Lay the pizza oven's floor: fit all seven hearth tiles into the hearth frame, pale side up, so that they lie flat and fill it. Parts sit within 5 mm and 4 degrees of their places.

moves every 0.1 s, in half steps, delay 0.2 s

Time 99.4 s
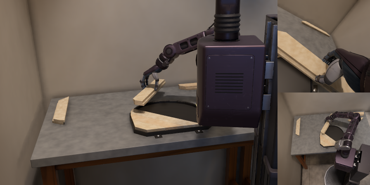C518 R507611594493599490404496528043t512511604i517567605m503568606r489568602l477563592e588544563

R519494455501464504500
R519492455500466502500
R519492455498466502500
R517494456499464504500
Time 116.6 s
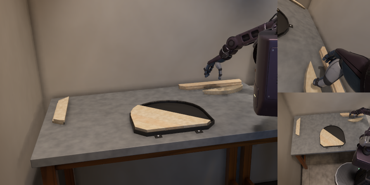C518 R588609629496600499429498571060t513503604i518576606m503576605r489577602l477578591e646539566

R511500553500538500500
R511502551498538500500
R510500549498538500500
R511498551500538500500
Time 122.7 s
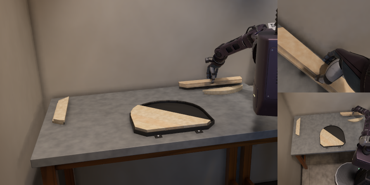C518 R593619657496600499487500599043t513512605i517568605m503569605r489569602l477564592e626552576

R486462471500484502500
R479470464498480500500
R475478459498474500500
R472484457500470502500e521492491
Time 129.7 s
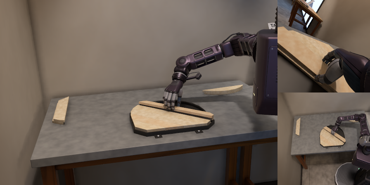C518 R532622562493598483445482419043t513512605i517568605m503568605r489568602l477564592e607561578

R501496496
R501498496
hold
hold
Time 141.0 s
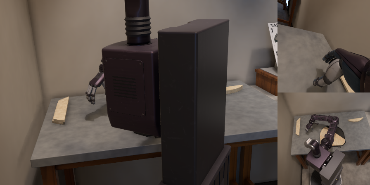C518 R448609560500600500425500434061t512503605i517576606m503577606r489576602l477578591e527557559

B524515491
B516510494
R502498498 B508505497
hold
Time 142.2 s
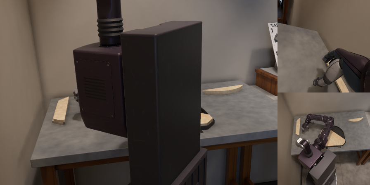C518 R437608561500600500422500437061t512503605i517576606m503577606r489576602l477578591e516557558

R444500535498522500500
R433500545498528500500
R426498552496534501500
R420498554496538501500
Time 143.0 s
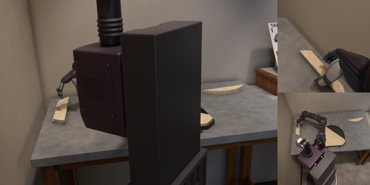C518 R411609579500600494404498472061t512503605i517576606m503577606r489576602l477578591e491561560

R465522523500518500500
R477526513500512500500
R489526505
R496522501
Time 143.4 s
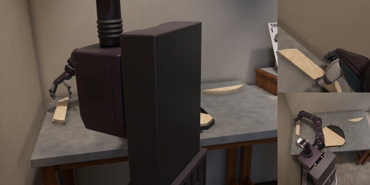C518 R403613585499600492401498485061t512503605i517576606m503577606r489576602l477578591e481563558

R500516498
R500510498
hold
hold
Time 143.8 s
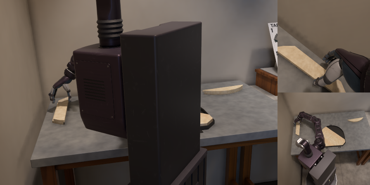C518 R402617586499600493401498485061t512503605i517576606m503577606r489576602l477578591e479565557

hold
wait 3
R503496496
hold
R502498498
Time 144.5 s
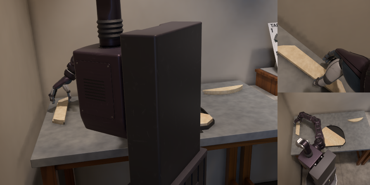C518 R402617585499600493401498485061t512503605i517576606m503577606r489576602l477578591e480565557

hold
hold
R499504496
R497508494
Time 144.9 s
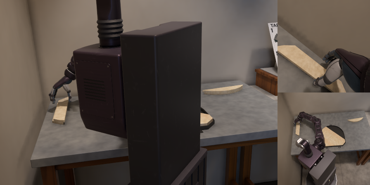C518 R402617586499600493401498485061t512503605i517576606m503577606r489576602l477578591e480565557

R495516495
R496520497502502500500
R496522499
R498518498
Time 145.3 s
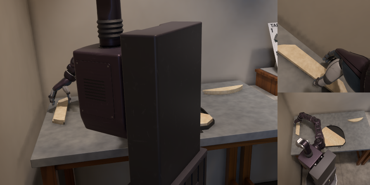C518 R402620585499600493401498486061t512503605i517576606m503577606r489576602l477578591e478567557

R498516498
R500514498
R500512498
R500510498
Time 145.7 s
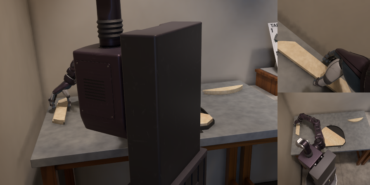C518 R401624585499600493401498486061t512503605i517576606m503577606r489576602l477578591e477569556

R500506498
hold
R501500496
hold
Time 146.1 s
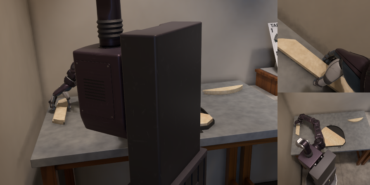C518 R401626586499600493401498486061t512503605i517576606m503577606r489576602l477578591e476570556

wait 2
R501498496
R503498496
R503498496
hold
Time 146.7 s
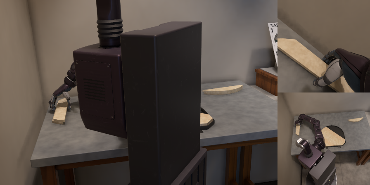C518 R401626585499600493401498486061t512503605i517576606m503577606r489576602l477578591e477570556

hold
hold
Rt500502500i500496500m500495500r500496500l500495501
hold
Ri500496500m500495500r500496500l500494501
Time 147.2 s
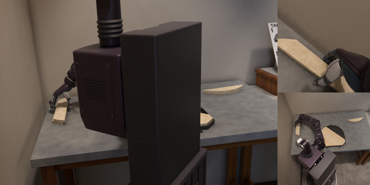C518 R401626585499600493401498486060t512503605i517575606m503576606r489576602l477576591e477570556

Rt500502500i500496500m500495500r500495500l500495500
Ri500496500m500495500r500495500l500496500
Rt500502500i500496500m500499500r500495500l500496500
Rt500502500i501500500r500501500l500496500
Ri500501500l500496500
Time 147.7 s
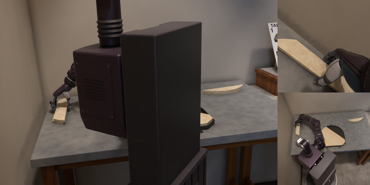C518 R401626585499600493401498486051t512505605i517570606m503570606r489570602l477568592e477570556

Rt500503500l500496500
Rl500496500
Rt500503500l500496500
Rt500503500l500496500
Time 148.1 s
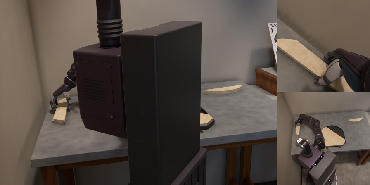C518 R401626585499600493401498486050t513508605i517571606m503571606r489571602l477563592e477570556

Rt500504500l500496500
Rl500495500
Rt500505499i500497500m500498499r501499500l500508500
Rt501519496i500489499m500493498r501497500
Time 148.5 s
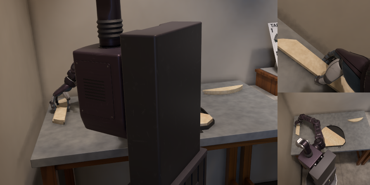C518 R401626585499600493401498486048t513510605i517571606m503571606r489571602l477558592e477570556

Rt503532491i500482497m500489498r500496499
Rt503535489i500480497m500489498r500495499
Rt503536488i499478496m500486498r500495499l500498500
Rl500497500
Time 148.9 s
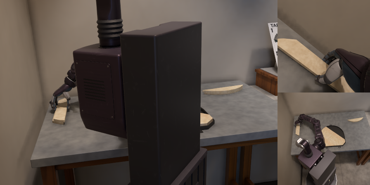C518 R401626585499600493401498486043t513513604i518569605m503569605r489570602l477566592e477570556

Rr500495500
Rt504536487
hold
R499496496
R499492496
R500486498
R502476498
R502466498
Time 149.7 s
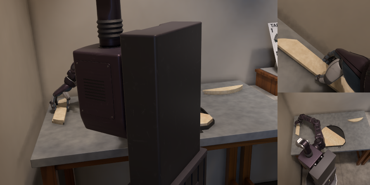C518 R401626585499600493401499486043t514513604i517569605m503569606r489569602l477564592e478569556

R504458498t501536488m501487497r501495499
R503450496e511472507
R511448495498506500500
R518452496498510500500
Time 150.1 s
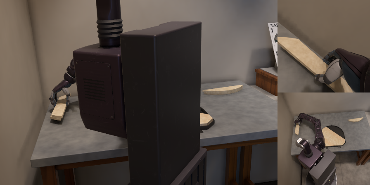C518 R402618585499600493401498486043t514513605i517569605m503569606r490569602l477564592e480566557

R531466494500516500500
R543472492500520500500t500536488
R555482491500526502500
R563486490498530502500
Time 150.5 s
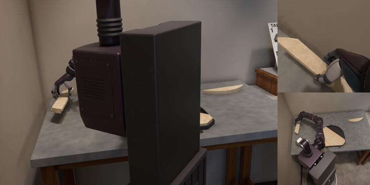C518 R409612584499600493400498499043t514513605i517569605m503569606r490569602l477564592e490561560

R567492489498532500500
R567494489496534501500
R567494489498534500500
R567492491498534500500
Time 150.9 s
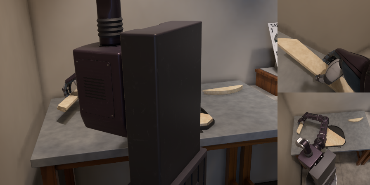C518 R420611583496600492402498519043t513513605i517569605m503569606r490569602l477564592e507558560

R569490491498534498500
R571492489496536499500
R571494489496536499500
R571496491496534501500
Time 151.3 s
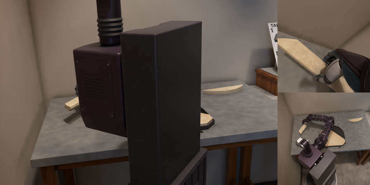C518 R436611582495600492411499545043t513513604i517569605m503569606r490569602l477564592e521555557

R570496493496534501500
R570494493496534499500
R569494491496534499500
R569494491498534498500t500536488i501478496r500495500
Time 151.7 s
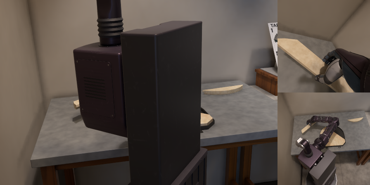C518 R448611581493599491422500563043t513513604i517569605m503569606r490569602l477564592e533552552

R565494492498534498500e549490470
R565492492496534499500
R565494492496534499500
R567494491496536499500
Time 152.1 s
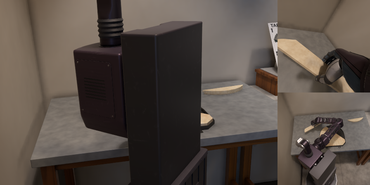C518 R462610580491599490439502579043t511512604i518568606m503569606r490570602l477564592e543549546

R569496491496536499500t504537488i499480496
R569496491496534499500e540492463
R569496491496534499500
R568494493494534499500
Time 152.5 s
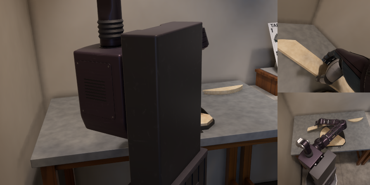C518 R476610579489599490460505592043t511512604i518568606m503569606r490570602l477564592e552546538

R568496493494534497500
R566496494494534497500
R565496492496534499500
R567496491496534499500
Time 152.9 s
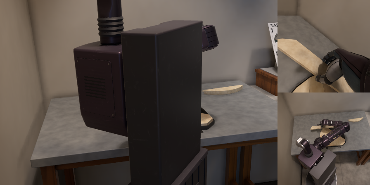C518 R490610578488599489483509598043t511512604i518568606m503569606r489570602l477564592e558544531

R572496493496534499500t505537488
R570496493494534497500
R570494493494536497500
R566492494494534497500e518496465
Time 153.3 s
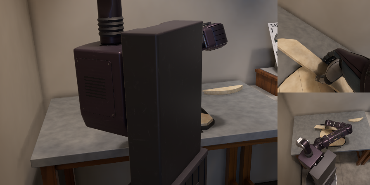C518 R504610577485598488507513599043t512512605i518568606m503569606r489569603l477564592e563542523

R568492493494534497500
R568494493494534499500
R570494493494534497500
R568496493494534497500
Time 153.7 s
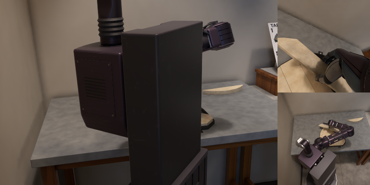C518 R519610576484598487531517594043t513512605i518568606m503569606r489569603l477564592e567541516

R560498494494530497500
R552500495494528499500
R542506495496522499500
R534510496498518498500
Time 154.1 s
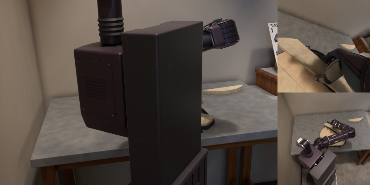C518 R531610575482597487550521584043t513513605i518568606m503569606r489569603l477564592e569539511

R520516497498510498500
R508518499498506498500e501514504
R500516500500502498500
R498512498
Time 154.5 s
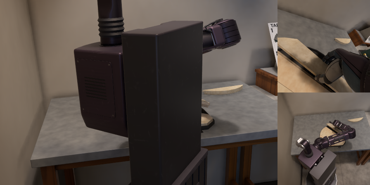C518 R537614575481597486558522579043t513513605i518568605m503569606r489569603l477564592e569540511

R498506498
R498502498
hold
hold
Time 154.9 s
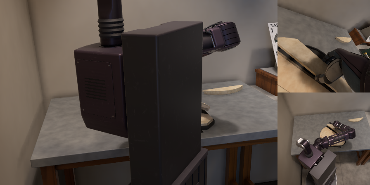C518 R537616575482597487558522578043t513513605i518568605m503569606r489569603l477564592e569541511

hold
hold
R496496499
R494496499t502537487r500495499
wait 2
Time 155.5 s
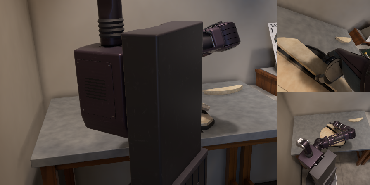C518 R537617575482597487558522578043t513513605i518568605m503569606r489569602l477564592e569541511

hold
R496498499
hold
R496502501500498498500
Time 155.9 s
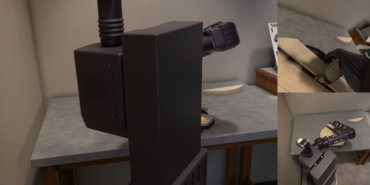C518 R536617575482597487558522578043t513513605i518568605m503569606r489569602l477564592e569541512

R496504501499498496500
R496506501499498496500
R498506500499498496500
R498506500499498496500
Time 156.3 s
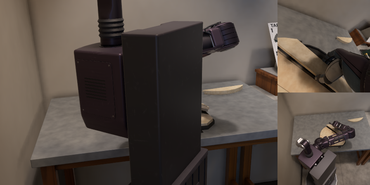C518 R536618575483598486558521579043t513513605i518568605m503569606r489569602l477564592e568542513

R498506500
R496506501
R496506501500500498500
R498504498
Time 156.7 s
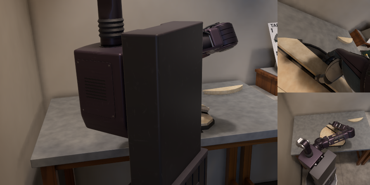C518 R536621575485598486557520580043t513513605i518568606m503569606r489569602l477564592e568542514

R498504498
R498504498
R498504498
R498502498
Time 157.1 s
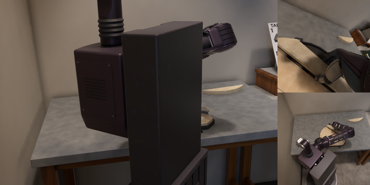C518 R536622575486598485557520579043t513513605i518568605m503569606r489569602l477564592e567543515

R496500499
R496498499t501537487i499479495m501487496
R496498499
hold
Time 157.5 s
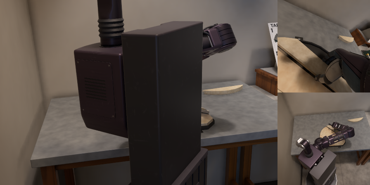C518 R536623575486598486557520579043t513513605i518568605m503569606r489569602l477564592e567543516

R498498498
hold
hold
R496502499t501529493i500484498m500490498r501496500
Rt500510499i500495500m500497500r500499500
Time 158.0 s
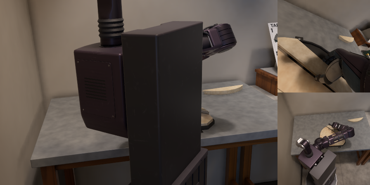C518 R536624575486598486557520579043t513512605i517568605m504568605r489569602l477564592e567543516

Rt500499500i500501500m500501500r500501500l500501500
Rt500497500i500503500m500503500r500503500l500504500
Rt500496499i500505500m500505500r500506500l500506500
Rt500491499i500508500m500507500r500506500l501508500
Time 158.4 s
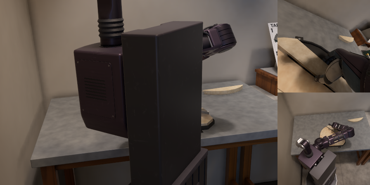C518 R536624575486598486557520579046t512510605i517569605m504569605r489569602l477564592e567543516

Rt500494500i500503500m500504500r500502500
Rt500498500i500499500
Ri500498500m500499500l500502500
Rt500502500m500498500
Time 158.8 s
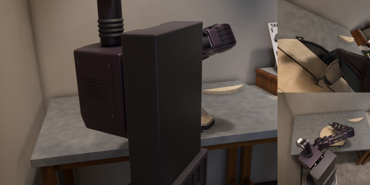C518 R536624575486598486557520579058t512504604i517574605m503575605r489574602l477573592e567543516

hold
Rl500501500
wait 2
R498498500t500496500i500504500m500504500r500504500l500504499
R498494500
R500490500
R500484500
